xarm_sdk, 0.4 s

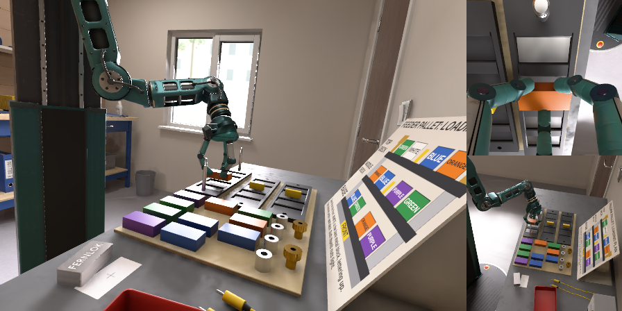R 294 306 63, 1 0 -100, -99 11 -1, 37, tips 0 -23 151, 20 11 151, -29 17 153. Base. Camera 799 -158 235, -69 71 -17, 70 71 10
arm.set_servo_cartesian([294.5, 306.5, 62.6, -179.7, 0.0, -96.1])
arm.set_gripper_position(212)
arm.move_thumb(0.0, -23.3, 151.2)
arm.move_index(19.9, 11.5, 150.9)
arm.move_middle(-29.4, 17.0, 152.5)
base.move(0.0, 0.0, 0.0)

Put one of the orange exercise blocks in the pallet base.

arm.set_servo_cartesian([294.8, 305.6, 59.9, -179.8, 0.0, -95.9])
arm.set_gripper_position(127)
arm.move_thumb(-1.0, -19.0, 149.8)
arm.move_index(11.0, 13.5, 148.0)
arm.move_middle(-11.4, 7.0, 145.5)
base.move(-0.1, 0.0, 0.0)
